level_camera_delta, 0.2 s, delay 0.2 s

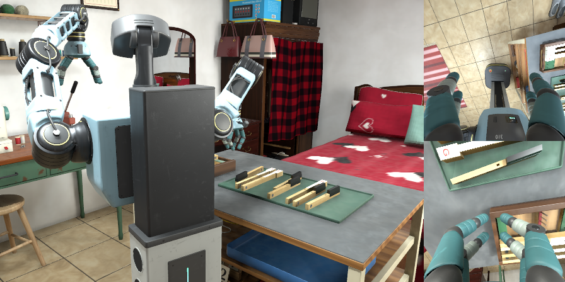R 98 401 1617, 0 100 0, -80 0 -61, 18, tips 18 -17 131, 19 17 131, -19 17 131, -19 -17 131. L -464 91 1314, 0 100 0, 83 0 56, 112, tips 19 66 131, 19 -66 131, -19 -66 131, -19 66 131. Base. Camera 520, 0 23 97, 100 0 0

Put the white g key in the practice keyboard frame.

R533500482500540500499t500500500i500500500m500500500r500501500 L500500500500500500500 B500500500
